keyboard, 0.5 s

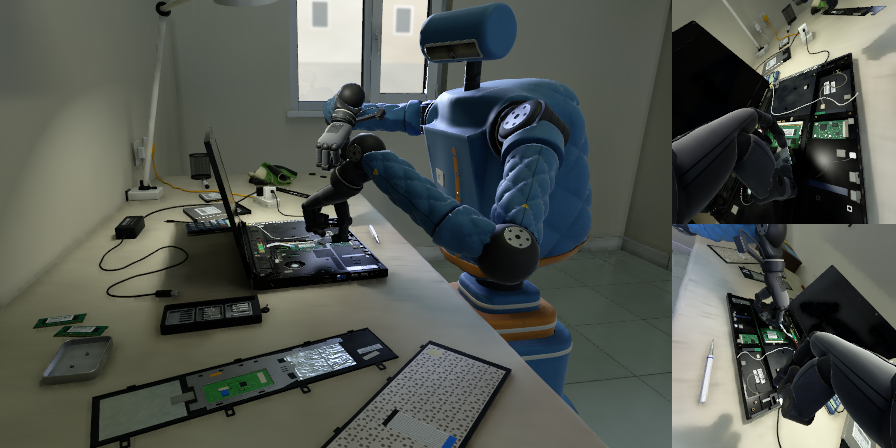R 3 211 1124, 0 100 0, -51 0 -86, 0, tips 24 44 81, 23 47 124, 6 44 75, -13 40 67. L -18 303 889, 0 100 0, 81 0 -59, 13, tips 17 -25 108, 26 -65 109, 6 -44 64, -13 -42 57. Camera 350, 0 29 96, 100 0 0

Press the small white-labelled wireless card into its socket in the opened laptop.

L> d24 f2 w50 e20 x13
